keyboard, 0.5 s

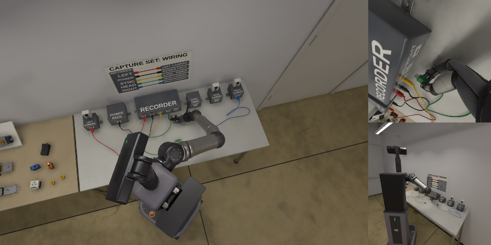R -71 1470 629, -99 8 9, 8 100 1, 8, tips 13 28 104, 20 48 105, 6 49 105, -9 36 47. Base. Camera 1514, 1 93 38, 100 -1 0

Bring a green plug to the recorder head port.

> a3 f1 w12 x8
